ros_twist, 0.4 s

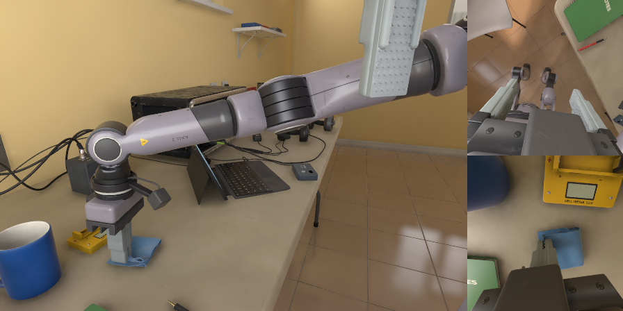R 595 -440 771, 7 -2 -100, -50 -87 -2, 2. L 400 -57 1086, 0 0 -100, 0 -100 0, 94. Camera 538 13 1095, -32 -89 -33, -94 34 -2

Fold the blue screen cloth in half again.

right_twist: {linear: {x: 0.001, y: 0.002, z: 0.002}, angular: {x: 0.00, y: 0.00, z: 0.00}}
right_gripper: {position: 0.016}
left_twist: {linear: {x: 0.000, y: 0.000, z: 0.000}, angular: {x: 0.00, y: 0.00, z: 0.00}}
left_gripper: {position: 0.094}
